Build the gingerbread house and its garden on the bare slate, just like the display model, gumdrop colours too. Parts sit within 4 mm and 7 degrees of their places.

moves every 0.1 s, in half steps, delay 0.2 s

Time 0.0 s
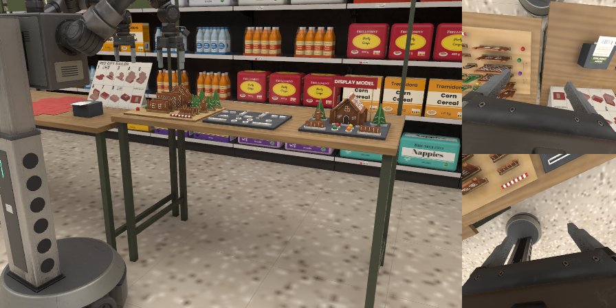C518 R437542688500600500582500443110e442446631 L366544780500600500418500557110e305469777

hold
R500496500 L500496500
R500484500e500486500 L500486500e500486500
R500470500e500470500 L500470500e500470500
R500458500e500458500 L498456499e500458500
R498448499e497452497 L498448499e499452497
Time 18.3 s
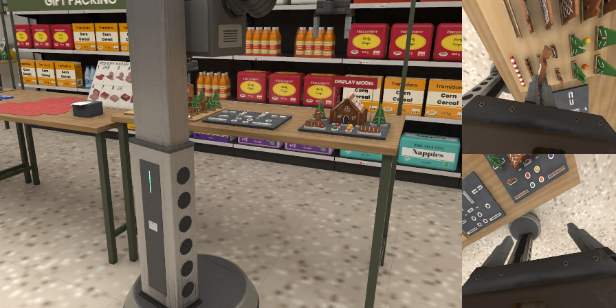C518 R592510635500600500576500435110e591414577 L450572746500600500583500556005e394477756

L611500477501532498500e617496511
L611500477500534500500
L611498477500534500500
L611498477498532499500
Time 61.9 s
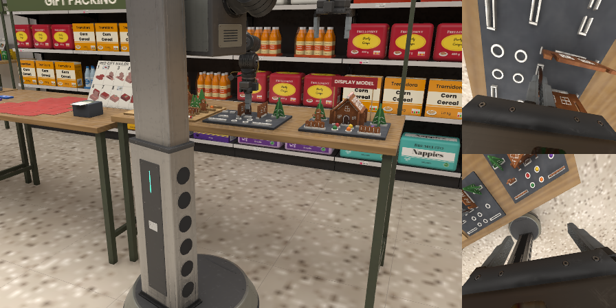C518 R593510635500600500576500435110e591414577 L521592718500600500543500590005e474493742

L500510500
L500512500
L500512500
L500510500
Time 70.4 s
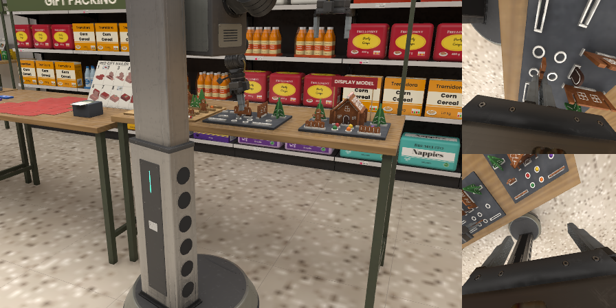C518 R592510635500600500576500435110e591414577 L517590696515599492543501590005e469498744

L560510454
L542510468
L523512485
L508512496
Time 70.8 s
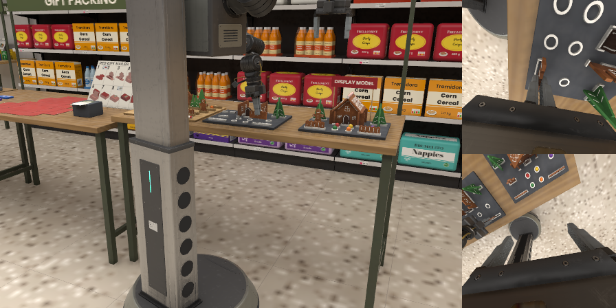C518 R593510635500600500576500435110e591414577 L532592684515599492543501590005e484500732

L499508502
hold
hold
hold
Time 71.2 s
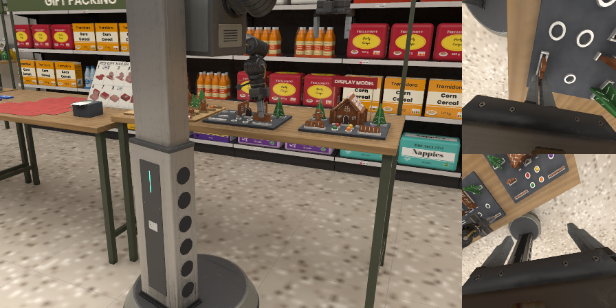C518 R592510635500600500576500435110e591414577 L535594682516598492543500590005e486502729

L500504500
L499508502
L499512502
L500512500
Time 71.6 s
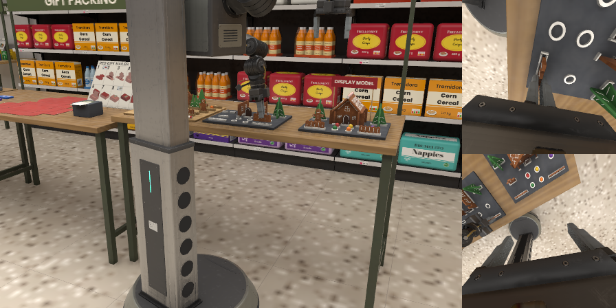C518 R592510635500600500576500435110e591414577 L535595682515598492543500590005e486502729

L500510500
L498510499
L498508499
L498508499
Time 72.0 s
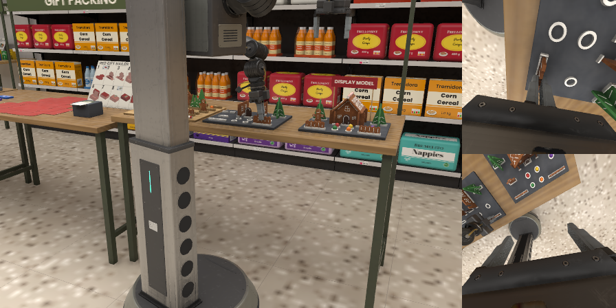C518 R592510635500600500576500435110e591414577 L535597682516598492543500590005e486504728

hold
hold
hold
L500500500500500500515
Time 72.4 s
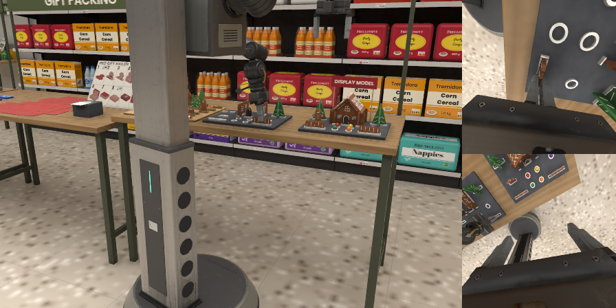C518 R592510635500600500576500435110e591414577 L535599682516598492543500590005e486505728

hold
hold
hold
hold
hold
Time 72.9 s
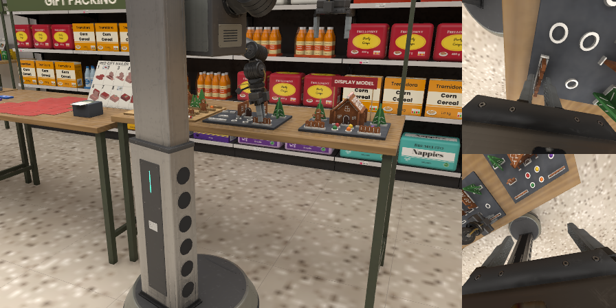C518 R592510635500600500576500435110e591414577 L535599682516598492543500590020e486505728

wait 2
L499484502
L497470503500500500504
L494466504
L491470507
L476472523
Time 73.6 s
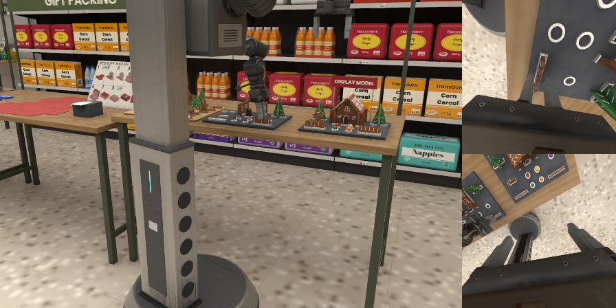C518 R592510635500600500576500435110e591414577 L534595682516598492543500590020e486503729

L459478540501500503500e469474538
L441482561502500505500e454470549
L427486575502500505500
L420486583502500505500
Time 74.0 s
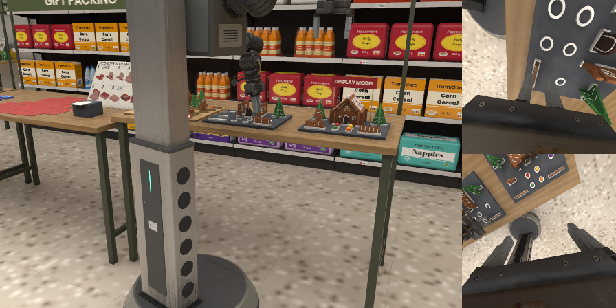C518 R593510635500600500576500435110e591414577 L529590688515599493543500590024e482499734

L418488585502500507500
L418488583502500507500
L419488581504500506500e417470546
L417488580504500506500
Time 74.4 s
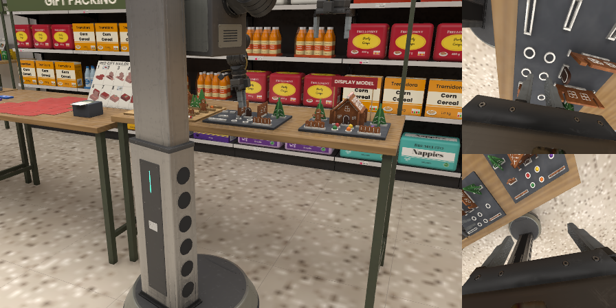C518 R592510635500600500576500435110e591414577 L512587705511599495543500590024e467494746

L417488580502500507500
L416490582502500507500
L418490583502500505500
L420490583502500505500e412472519
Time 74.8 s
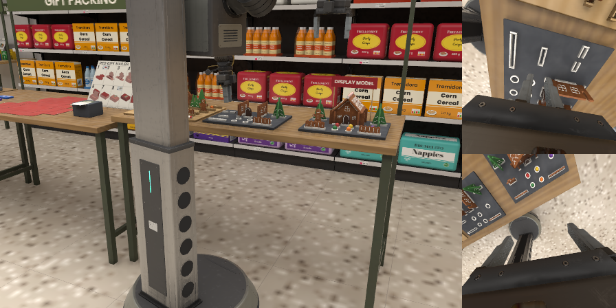C518 R593510635500600500576500435110e591414577 L495584722507600497543500590024e448489755

L423492582502500505500
L424492579504500506500
L426494573504500506500
L442498560502500505500
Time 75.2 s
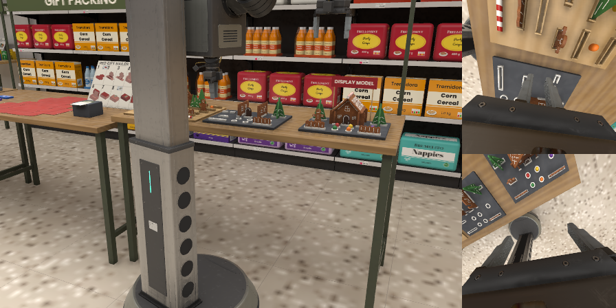C518 R592510635500600500576500435110e591414577 L479582740503600498543500590024e429484760

L457504546
L478512526501500503500
L492514510
L499510502
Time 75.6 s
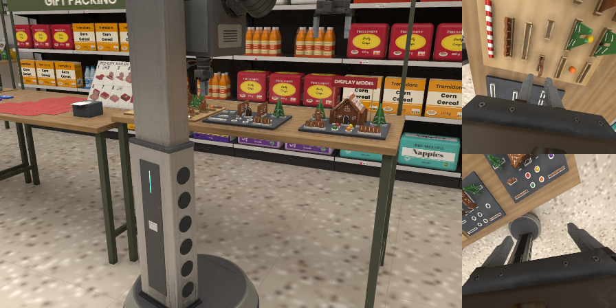C518 R592510635500600500576500435110e591414577 L467583751501600500543500590024e416482760

hold
L500500500
hold
hold
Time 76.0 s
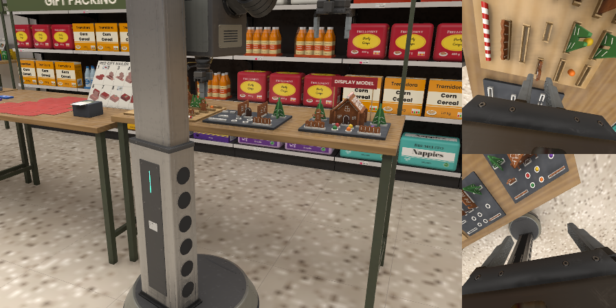C518 R593510635500600500576500435110e591414577 L467584752500600500543500590024e416483760

L498510499
L498520499
L498530499
L500534500
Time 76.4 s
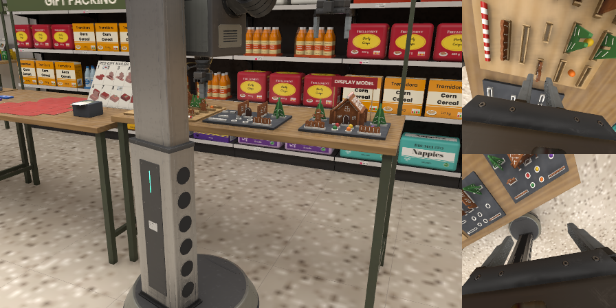C518 R592510635500600500576500435110e591414577 L467586752500600500543500590024e416484760

L498528499
L498520499e504506500
L500510500
hold
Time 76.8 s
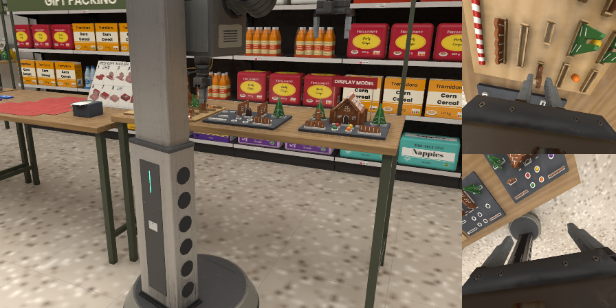C518 R592510635500600500576500435110e591414577 L467592752500600500543500590024e417488759

hold
L500500500500500500476
hold
hold
hold
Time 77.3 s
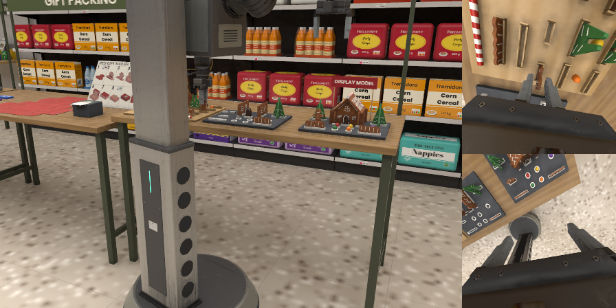C518 R592510635500600500576500435110e591414577 L467593752500600500543500590024e417488759

hold
hold
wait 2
L498486499
L498474499
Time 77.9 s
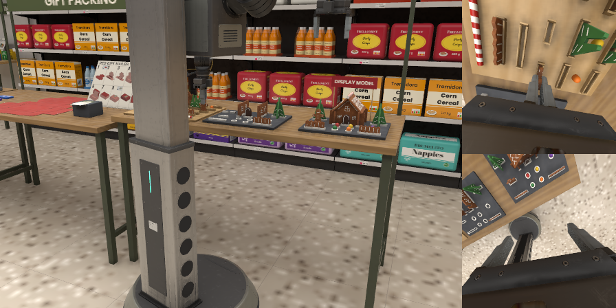C518 R592510635500600500576500435110e591414577 L467593752500600500543500590005e417488759

L500466500
L503468497
L512470485
L524472469
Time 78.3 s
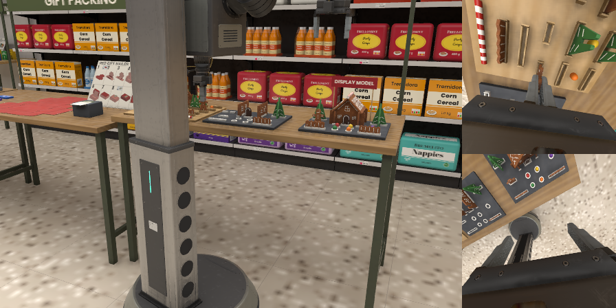C518 R592510635500600500576500435110e591414577 L466588752500600500543500590005e416485760

L545478448
L559488432
L567498422e592506493
L570506421e596512489
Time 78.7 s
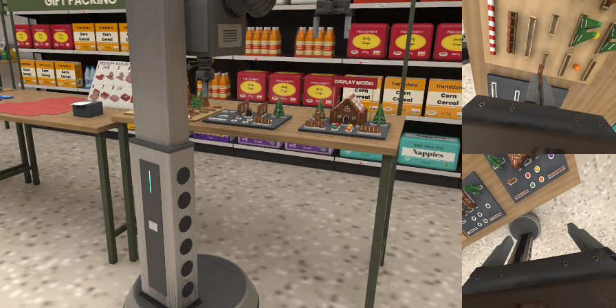C518 R592510635500600500576500435110e591414577 L471583746500600500543500590005e421483760

L563510427e591512485
L554512435
L541512453
L528514470
